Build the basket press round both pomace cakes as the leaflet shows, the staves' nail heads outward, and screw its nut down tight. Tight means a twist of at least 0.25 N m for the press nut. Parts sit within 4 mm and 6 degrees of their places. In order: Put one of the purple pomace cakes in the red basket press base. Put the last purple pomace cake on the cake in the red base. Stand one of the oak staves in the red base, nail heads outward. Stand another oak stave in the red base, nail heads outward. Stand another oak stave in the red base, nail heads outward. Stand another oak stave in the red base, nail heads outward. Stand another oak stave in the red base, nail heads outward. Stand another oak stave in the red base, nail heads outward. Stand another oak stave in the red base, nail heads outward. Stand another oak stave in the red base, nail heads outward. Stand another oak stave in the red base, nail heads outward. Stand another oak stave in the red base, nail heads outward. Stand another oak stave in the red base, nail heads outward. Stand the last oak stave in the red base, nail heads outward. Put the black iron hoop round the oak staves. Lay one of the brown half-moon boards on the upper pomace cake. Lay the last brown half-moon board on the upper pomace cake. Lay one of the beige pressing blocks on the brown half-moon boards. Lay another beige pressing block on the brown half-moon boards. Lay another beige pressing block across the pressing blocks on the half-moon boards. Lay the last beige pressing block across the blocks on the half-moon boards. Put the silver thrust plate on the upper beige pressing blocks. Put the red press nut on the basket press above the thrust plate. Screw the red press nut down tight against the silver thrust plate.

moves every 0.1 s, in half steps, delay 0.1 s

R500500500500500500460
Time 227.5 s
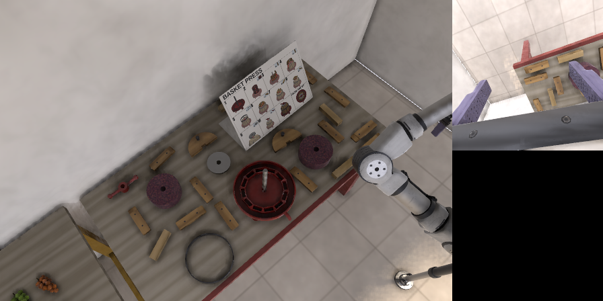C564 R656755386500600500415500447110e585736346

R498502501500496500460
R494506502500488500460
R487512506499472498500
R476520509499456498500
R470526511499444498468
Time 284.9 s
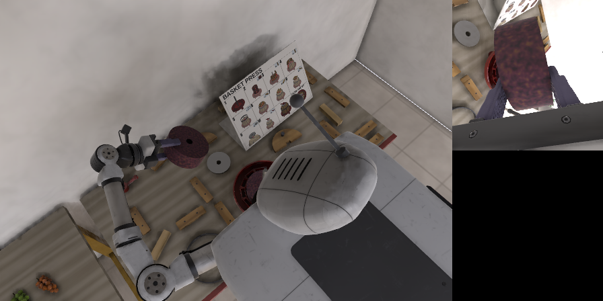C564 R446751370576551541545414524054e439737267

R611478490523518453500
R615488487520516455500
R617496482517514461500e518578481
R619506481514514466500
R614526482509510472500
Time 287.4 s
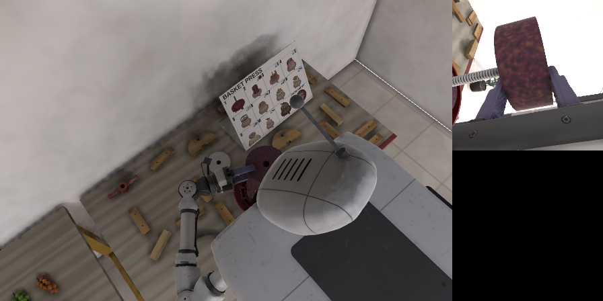C564 R503787363595499530499400500054e455784257

R501532502
R501544502
R503564500
R503582500500500500500
R502586499
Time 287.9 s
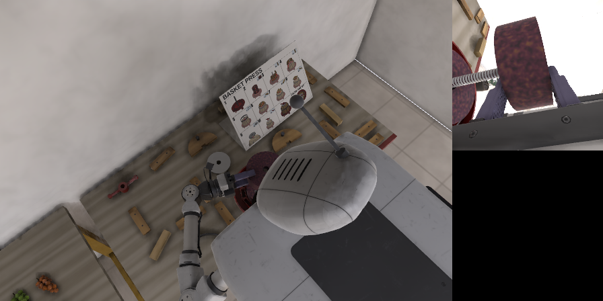C564 R504804364595500530500400500054e457789258

R503578500500500500500
R504562499
R503548497
R503530500500500500500
R503516500
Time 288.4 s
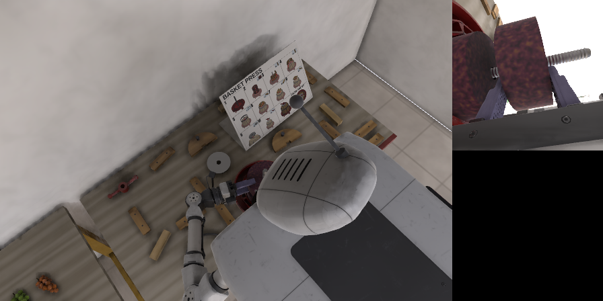C564 R504820363595501530501400500054e459794260

R503504500
hold
R503496500
hold
R500498500
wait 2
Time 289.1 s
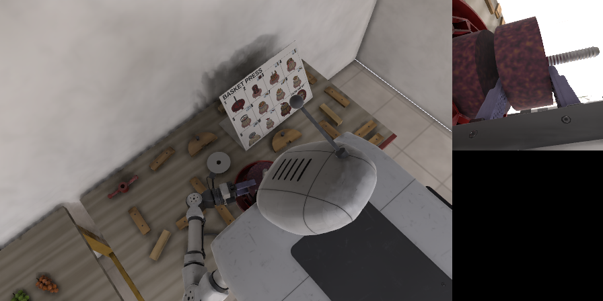C564 R504822363595502530502400500054e459794261

hold
R502496499500500500518
hold
hold
hold
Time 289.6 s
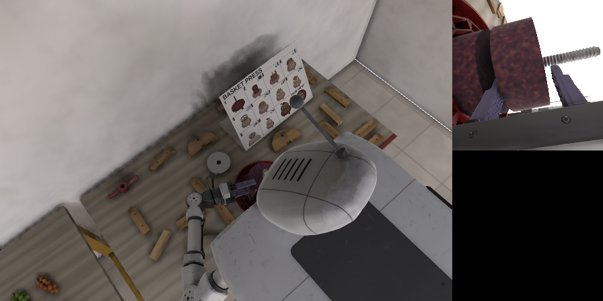C564 R504822363595503530503400501073e458793260

R501498502
R494496499
R486494496
R474494493
R464494491
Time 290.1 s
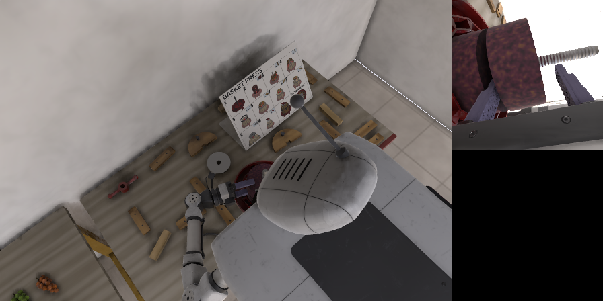C564 R501822363595503530502400501074e458793260

R459494487
R452494485
R450484486501510504500
R460476489502522512500
R472484491505534522500
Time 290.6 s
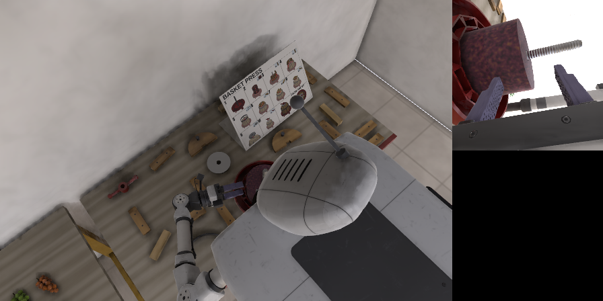C564 R490818359597506522506400500072e452788263

R474498493508546529500
R473508496512552531500
R473514499514554530500
R473518499517552527500
R471522503521552526500
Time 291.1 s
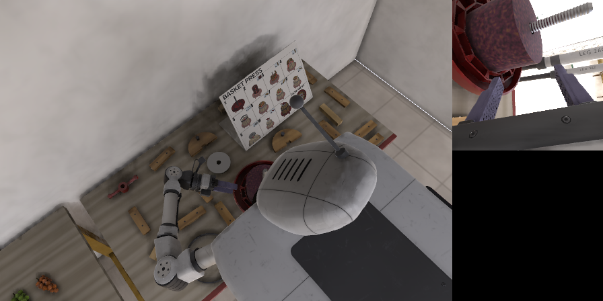C564 R483820359592533479528406479072e437779284

R468524505524550524500e464458576
R465522508525548521500e462438574
R464520509528548519500e469434569
R462520510530548515500e474428567
R460520514530548512500e484448557
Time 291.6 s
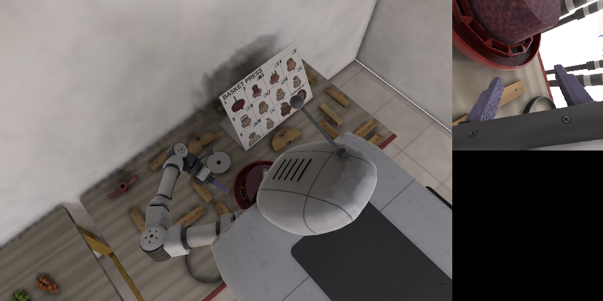C564 R473826361568557453526422443072e428764303

R460522517532546510500e493476539
R460522517532546505500
R460520514532546502500
R461520516533544499500e497478515
R463518517530544496500e495468517
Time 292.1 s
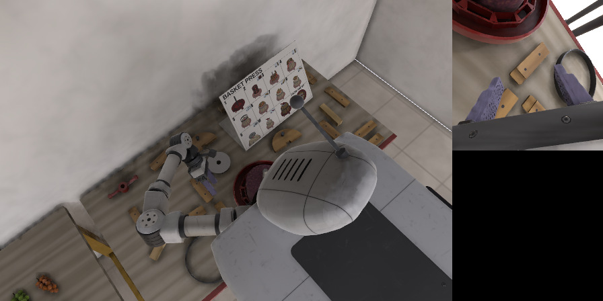C564 R462832366544574449498444417072e427759310

R463518517529542492500e498486507
R465518518530542489500
R470516517527542486500
R473516514525542483500
R476514515523540481500
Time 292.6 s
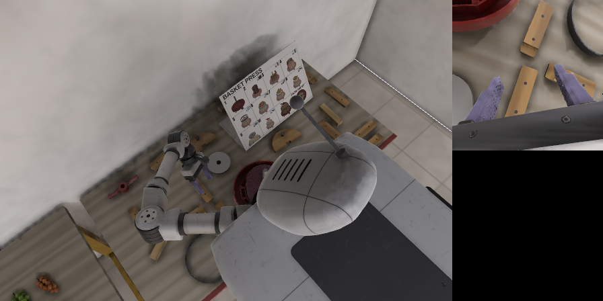C564 R453836371534582454458470414072e427759311

R476514515521540478500
R479514512517538476500
R483514511515536477500
R489516509512532480500
R489520506506526482500
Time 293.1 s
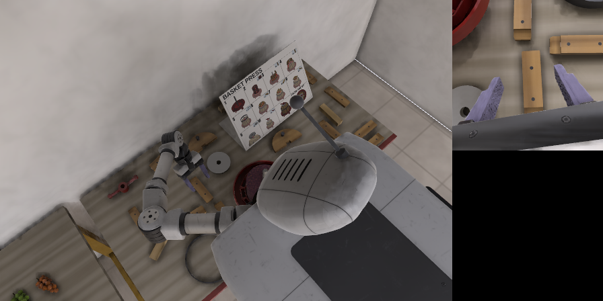C564 R449840375536582456427495432072e428764313

R493522503503518487500
R496522501501510494500
R498514501
hold
R500500500
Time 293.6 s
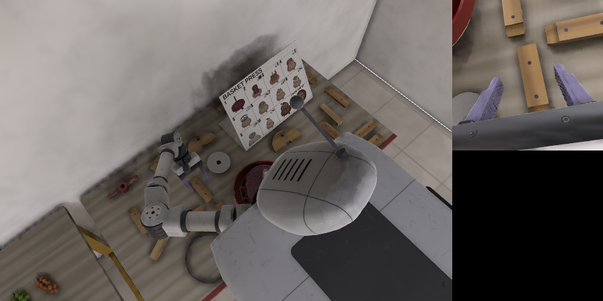C564 R448844375537580453421500439072e428767316

hold
R500500500500500500479
R500504497
R500508497
R501516494
R502524493
R502530493501498502500
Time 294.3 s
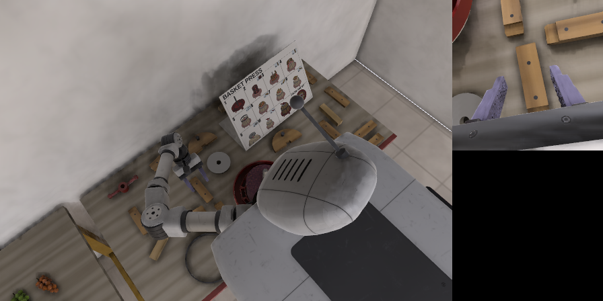C564 R448847374537580453421500439051e429768316

R502534493
R501530494
R502524496
R502516499
R500510500
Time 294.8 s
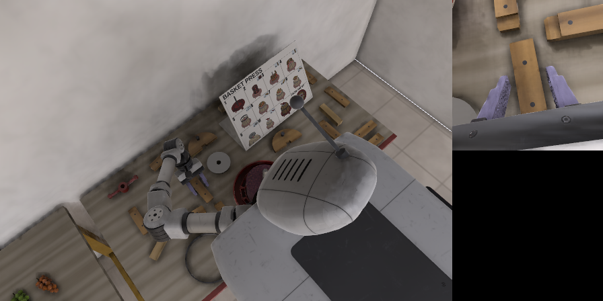C564 R448855373537581454422500438051e430772316

hold
R500502500
hold
hold
R500500500500500500480
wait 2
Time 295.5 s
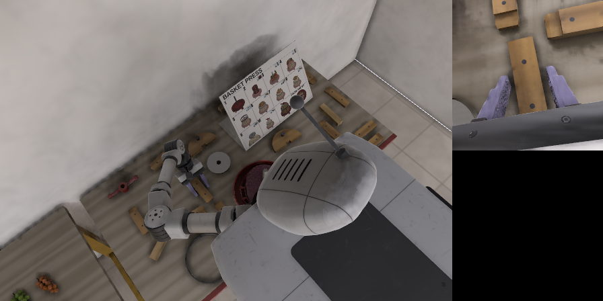C564 R448856373536581454422500438051e430772316

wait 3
R500500500500500500494
hold
R500498500
R501488502
R503472503503498500500
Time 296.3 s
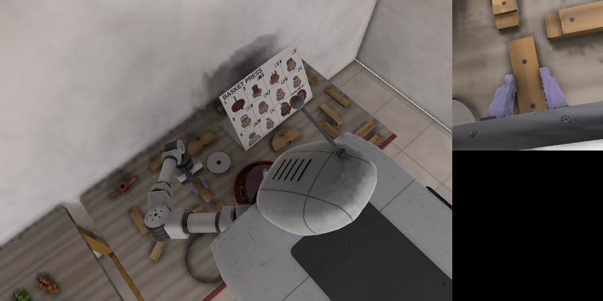C564 R448855373536581454422500438035e429771316

R506446508505494503500
R511420514508490507500
R518400522510484510500
R523392528513480513500
R529392533514478514500
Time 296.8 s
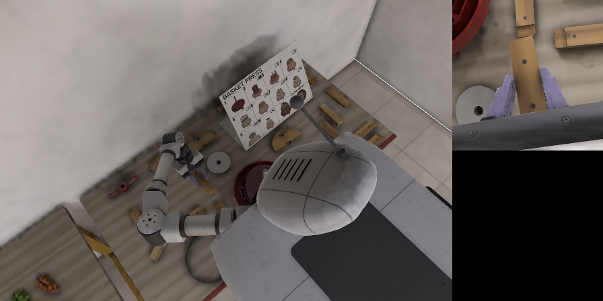C564 R452832378534587466429500429035e427760309

R536396535517476517500e496452480
R543402537516472520500
R548408541518470522500
R558420543519466526500
R570432541517464530500
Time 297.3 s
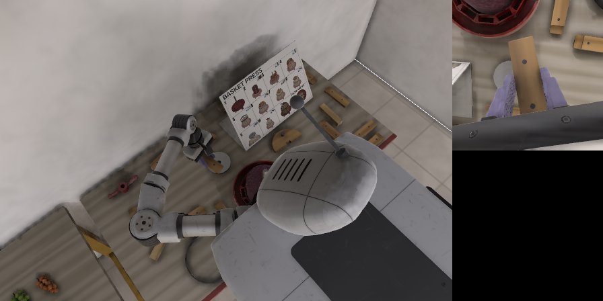C564 R464806388520597488451500413035e426745307

R577450538515464531500
R581468537514462533500
R586484530510462535500
R589494524508462535500
R589496518506462536500
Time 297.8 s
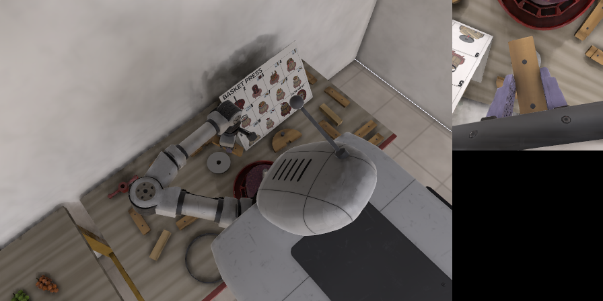C564 R487798397489599501484500401035e431727331

R593496513503462536500e570452660
R594498509501462536500e592464665
R596504504497462538500e614476663
R594512499495460538500
R592522493492460538500
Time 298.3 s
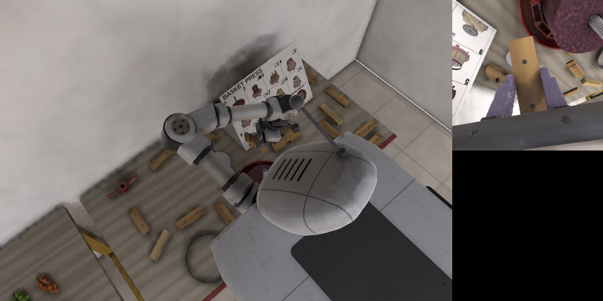C564 R512799398456589491520500402035e458718374

R586536485489462534500
R580548479486464534500e630538591
R568562473485464533500e628540572
R558572466484464531500e605556554
R535572461485470525500
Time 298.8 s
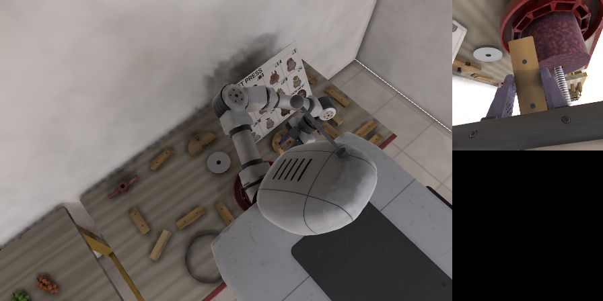C564 R532813392438568461553500415035e492730397

R512566457487476519500
R495548463492486509500
R489526473497494503500
R489512483
R492506491500498500500
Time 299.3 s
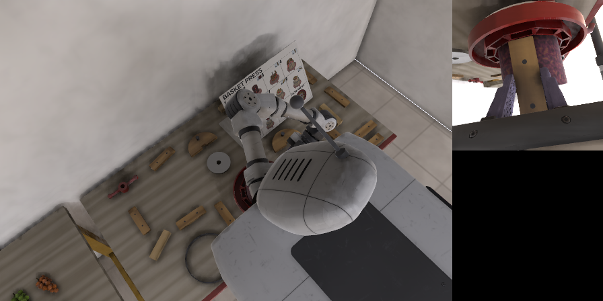C564 R532824383438559449563500422035e495740400

R495504497
hold
hold
hold
R499500498500500503500
R493502495
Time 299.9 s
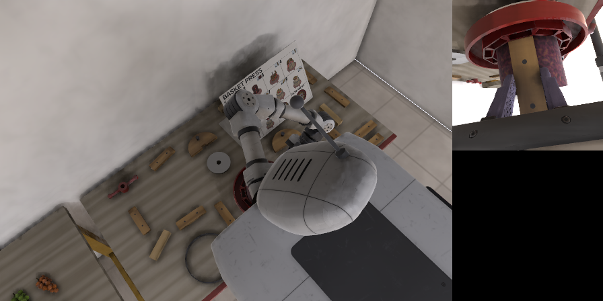C564 R531825382437559449563500423035e495740400

R493506495498500501500
R495508497
R496508498
R497510500
R500510500
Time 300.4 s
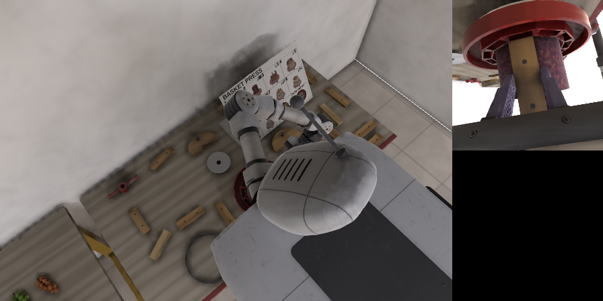C564 R529827382437558448563500423035e494742400

R502510499
R503510500
R501512502
R500512500
R500512500
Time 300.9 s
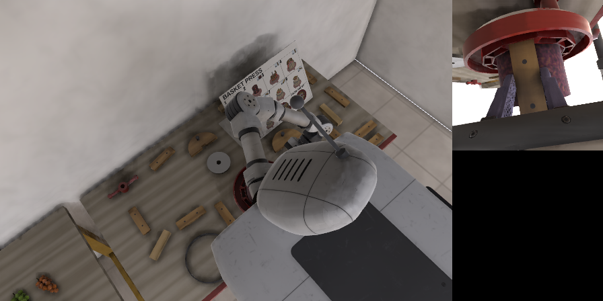C564 R530830382437558448564500423035e495744400

R500512500
R500510500
R500508500
hold
R500502500
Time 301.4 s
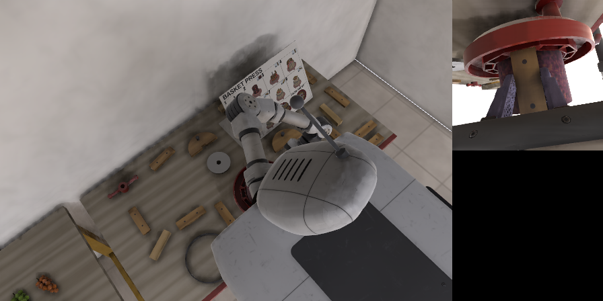C564 R530832382437558448563500423035e495745400

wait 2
R498502501500500500515
R498502501500500500504
R503500503
R514496511
R529488526503504497500
R544482542510516490500
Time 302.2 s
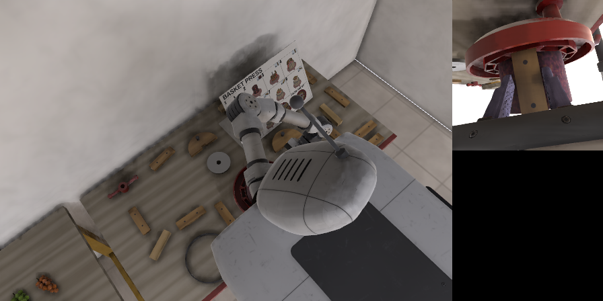C564 R532832384437558449563500423039e498745401

R550484552514530479500
R549496551519540469500
R542510543519546464500
R540516534516550459500
R540516524512550457500
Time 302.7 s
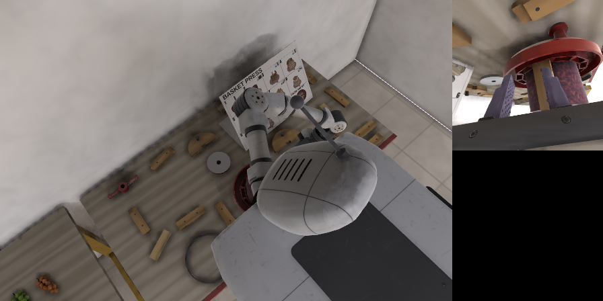C564 R544831396443579479534500406039e500739401

R537514514507548458500
R534514504504548458500
R530516496500548456500
R528514490496548457500
R522514482492548458500
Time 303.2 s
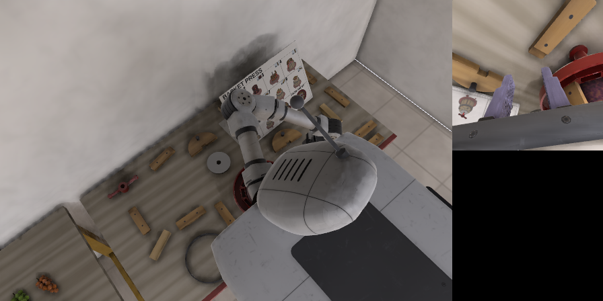C564 R554835398475597502488499401039e487738397

R518512475489548458500
R512510467484548459500
R506510459481548461500
R499508454477546465500
R495510453478544469500
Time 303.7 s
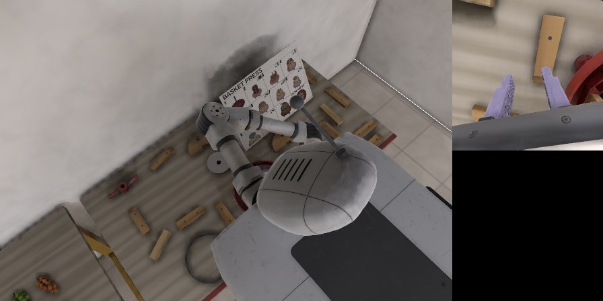C564 R558838390512599491445499416039e466746387

R493516457480538475500
R494520467483528483500
R495522481490516490500
R498518491495506497500
R497510497497502500500
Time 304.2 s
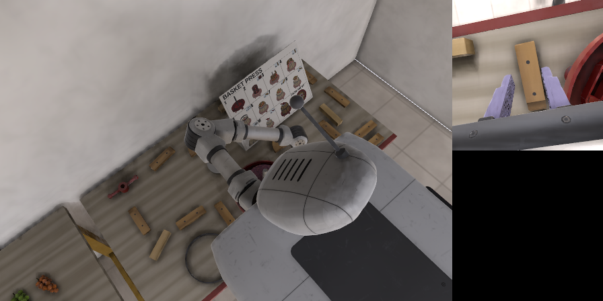C564 R556843381524593472425500434039e460754382

hold
hold
R502504499500500500512
R502510499
R504520499
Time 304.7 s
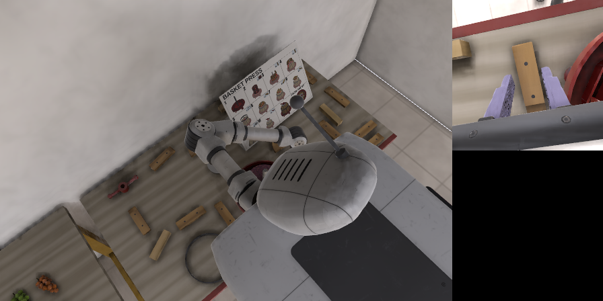C564 R556844381524593471425499434039e460755383

R504530499
R503534497
R505534496502500499500
R503530497
R500524497
